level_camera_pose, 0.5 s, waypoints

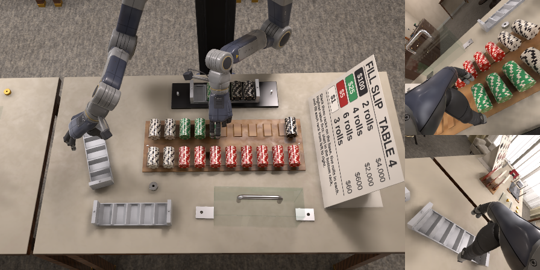R -415 1191 552, 0 100 0, -96 0 -28, 92, tips 15 -7 125, 24 100 126, 6 100 125, -10 40 66, -21 39 60. L 6 1239 640, 0 100 0, 0 0 100, 82, tips 15 1 125, 24 -95 125, 7 -95 125, -10 -40 66, -21 -39 59. Base. Camera 1303, -3 90 43, 100 3 0
R396798388500600500404500472092t500500500i500500500m500500500r500500500l500500500 L502810410500600500500500600082t500500500i500500500m500500500r500500500l500500500 B500500500

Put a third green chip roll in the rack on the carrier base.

L502817410500600500500500600082l500500499
